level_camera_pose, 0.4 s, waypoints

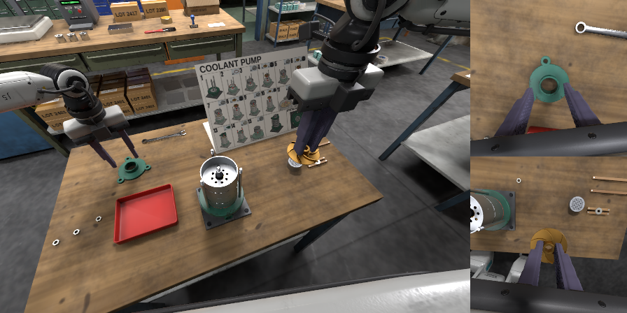R 155 288 267, 0 100 0, 96 0 28, 21. L -358 448 363, 0 100 0, 81 0 59, 56. Base. Head -7 50. Camera 511, 0 77 64, 100 0 0
R539572317500600500596500528021 L411612341500600500581500559056 B500500500 E500500

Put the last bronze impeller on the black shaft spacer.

R498571312500600500595500533019
